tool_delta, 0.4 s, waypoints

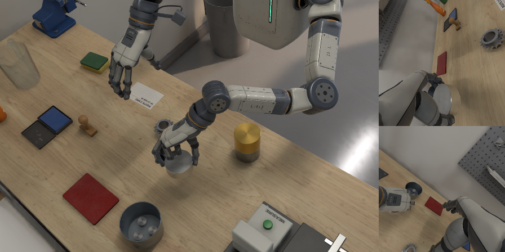R -206 684 681, 0 100 0, -66 0 -75, 96, tips 15 -12 123, 21 106 124, 4 106 125, -13 107 122, -28 104 102. L -135 862 550, -4 93 -37, 99 0 -11, 68, tips 15 -7 125, 24 -89 125, 6 -90 125, -10 -43 56, -22 -42 51. Camera 995, -10 79 61, 99 12 0

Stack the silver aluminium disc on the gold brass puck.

R500500500500500500500 L572628432500501500485t503464493i498519499m500519497r500500500l501501501
